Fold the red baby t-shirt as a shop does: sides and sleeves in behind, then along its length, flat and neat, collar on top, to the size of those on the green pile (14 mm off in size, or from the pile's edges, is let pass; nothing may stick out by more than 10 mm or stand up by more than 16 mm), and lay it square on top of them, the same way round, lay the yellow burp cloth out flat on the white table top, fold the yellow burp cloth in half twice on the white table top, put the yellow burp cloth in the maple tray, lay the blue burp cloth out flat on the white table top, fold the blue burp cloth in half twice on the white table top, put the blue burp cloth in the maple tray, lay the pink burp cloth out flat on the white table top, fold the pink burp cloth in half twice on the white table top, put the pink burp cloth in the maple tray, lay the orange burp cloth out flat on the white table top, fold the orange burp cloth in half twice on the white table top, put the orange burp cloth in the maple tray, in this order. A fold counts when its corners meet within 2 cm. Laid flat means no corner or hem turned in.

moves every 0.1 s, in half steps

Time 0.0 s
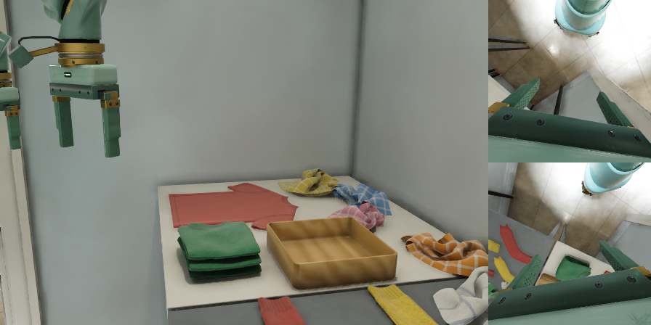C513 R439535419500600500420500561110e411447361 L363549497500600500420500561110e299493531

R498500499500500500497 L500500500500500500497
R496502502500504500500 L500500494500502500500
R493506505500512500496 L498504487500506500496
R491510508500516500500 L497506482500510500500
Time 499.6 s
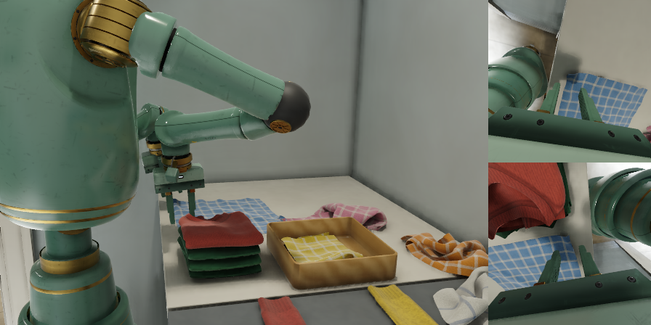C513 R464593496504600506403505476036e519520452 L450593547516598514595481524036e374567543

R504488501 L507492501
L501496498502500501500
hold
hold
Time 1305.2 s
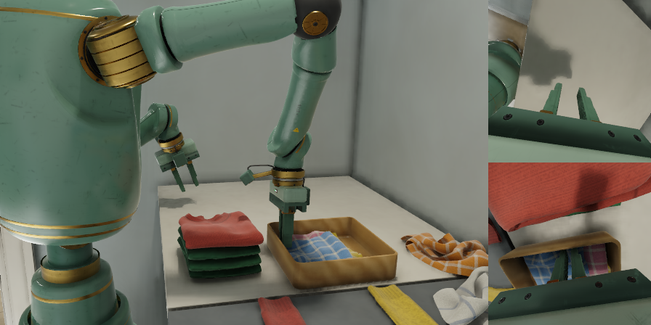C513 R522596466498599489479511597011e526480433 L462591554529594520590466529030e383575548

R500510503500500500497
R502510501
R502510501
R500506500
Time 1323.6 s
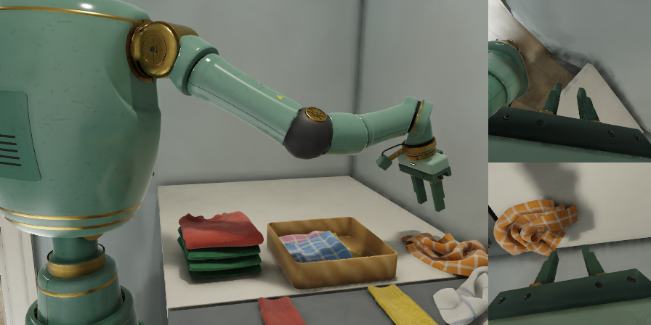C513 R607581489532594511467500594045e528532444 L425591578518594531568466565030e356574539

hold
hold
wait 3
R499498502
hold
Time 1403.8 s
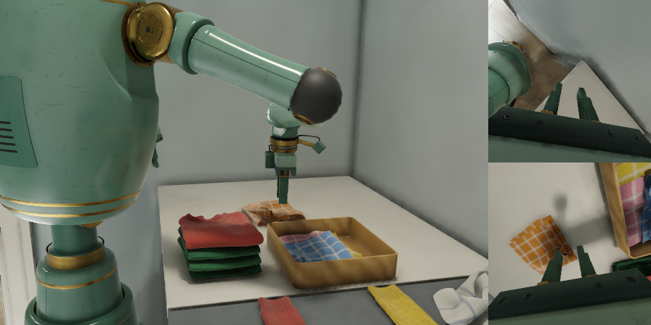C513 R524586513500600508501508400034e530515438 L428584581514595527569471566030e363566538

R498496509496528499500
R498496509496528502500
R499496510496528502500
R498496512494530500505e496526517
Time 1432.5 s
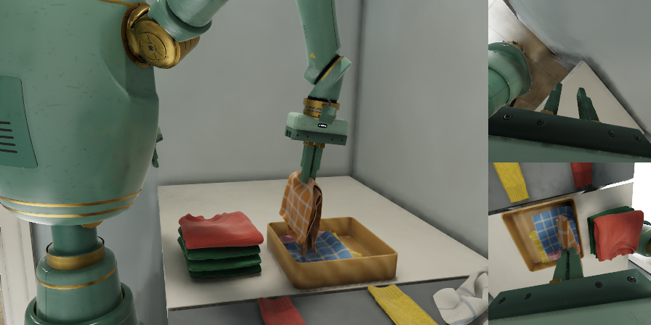C513 R531559461486599497403486479003e513450423 L428584581514595527569471566030e363566538

R503502500499500502500
R506502500499500504500
R507504501499500507500
R510506501499500507500
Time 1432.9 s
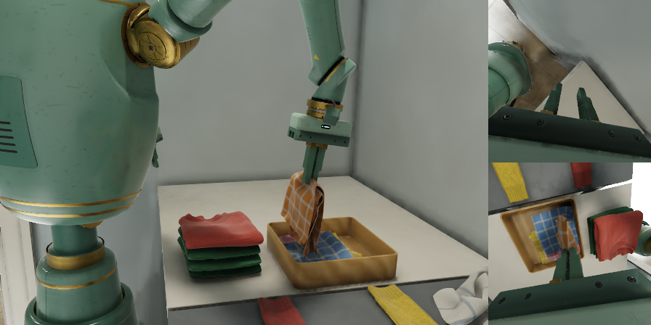C513 R533560461483598496404483479003e514452423 L428584581514595527569471566030e363566538

R510508501498500506500
R513508500498500506500
R513510500498502509500
R513512500498500509500
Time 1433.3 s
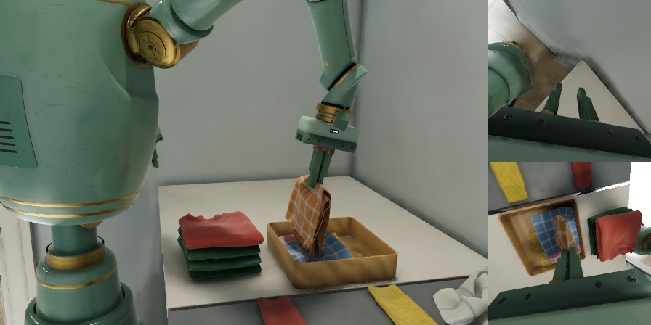C513 R535562461478598495405478479003e518456425 L428584581514595527569471566030e363566538

R516514500498500509500
R517514501498500509500
R519516503498500509500
R519518503498500509500
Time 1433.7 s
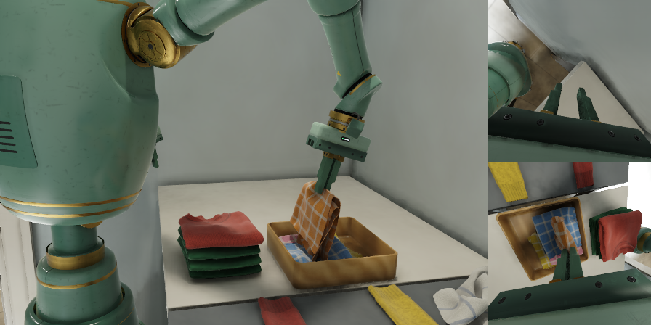C513 R539565462470595493407470479003e522462427 L428584581514595527569471566030e363566538

R517520501499500507500
R518520500498500506500
R517518501498500506500
R514518502499500504500
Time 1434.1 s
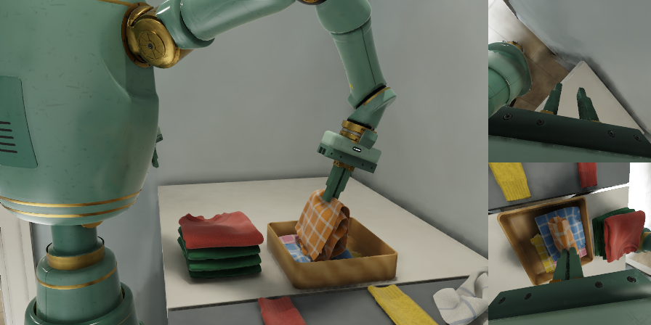C513 R543570462465593492409464480003e526468429 L428584581514595527569471566030e363566538

R512518502499500504500
R512518502499500504500
R513518503
R513516503499500502500
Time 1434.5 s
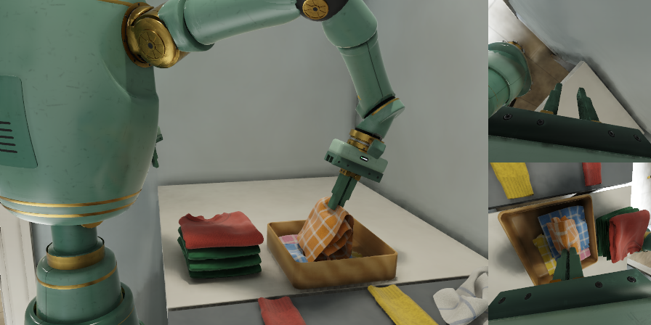C513 R546574462462592492410461480003e529474431 L428584581514595527569471566030e363566538

R509512502497500503500
R507510501
hold
hold
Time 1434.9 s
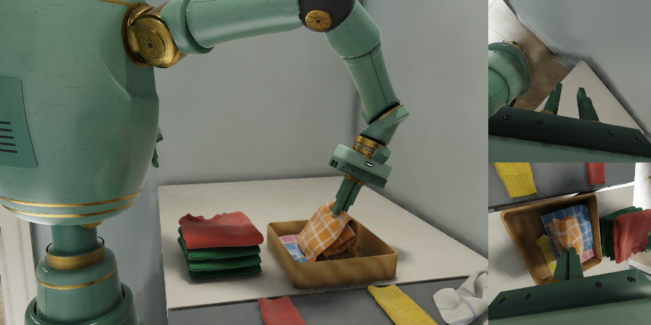C513 R548577463461592491411460481003e530477432 L428584581514595527569471566030e363566538

R500498500502500501500
hold
hold
hold
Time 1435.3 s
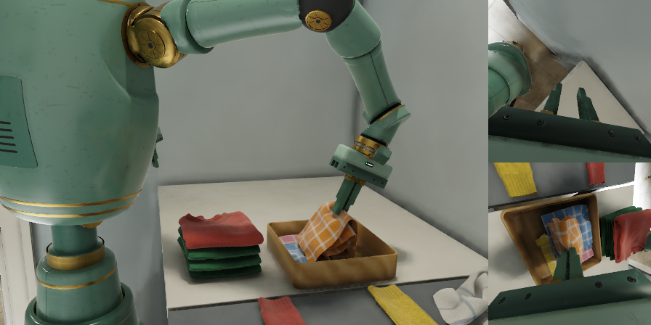C513 R548576463460591491411459480003e530477432 L428584581514595527569471566030e363566538

hold
R503504500
R509510502499500502500
R513514503
R514514502499500502500
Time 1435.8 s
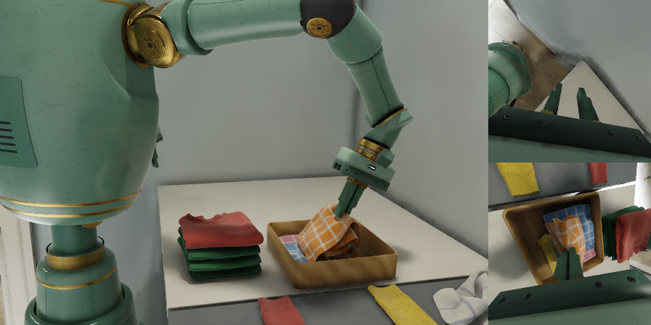C513 R550578463460591491411459481003e531480433 L428584581514595527569471566030e363566538

R516516500499500502500
R517518501499500502500
R516522503
R513522503499500502500
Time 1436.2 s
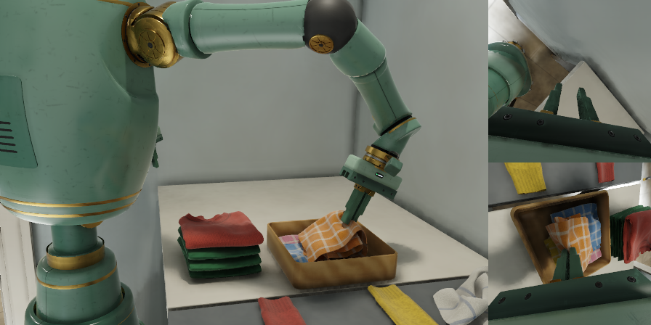C513 R554583464458590490412457481003e533487435 L428584581514595527569471566030e363566538

R510522503
R510520503
R512520502
R512518502
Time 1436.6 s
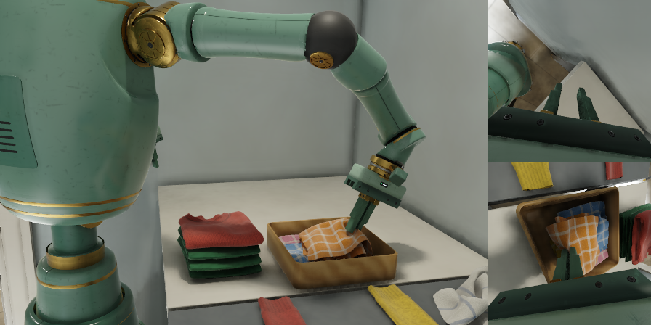C513 R556587464458590490412456481003e534492437 L428584581514595527569471566030e363566538

R509516502
R507512501
R503506500
hold
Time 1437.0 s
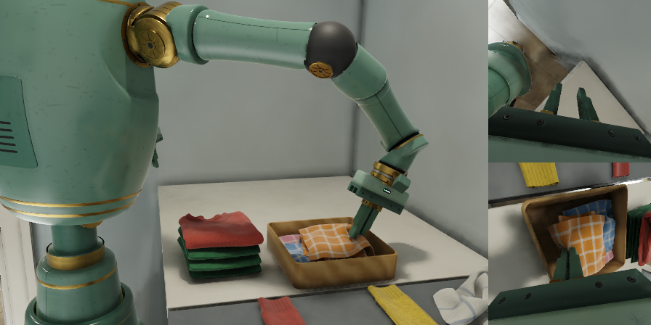C513 R558590464458590490412456481003e534496439 L428584581514595527569471566030e363566538

hold
hold
R500496503
R503492505
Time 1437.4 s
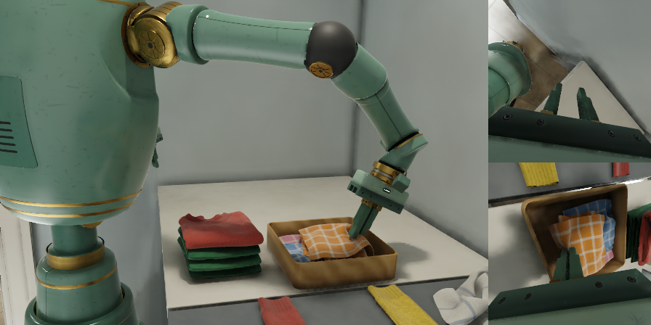C513 R558590465458590490412457481003e534495439 L428584581514595527569471566030e363566538

R505488507503500500500
R506486508
R506486508
R506488508
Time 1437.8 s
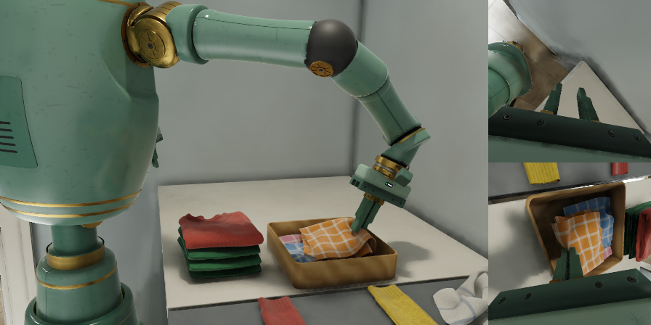C513 R559587467458590491412457480003e534495439 L428584581514595527569471566030e363566538

R506490508
R505492507
R503494503
hold
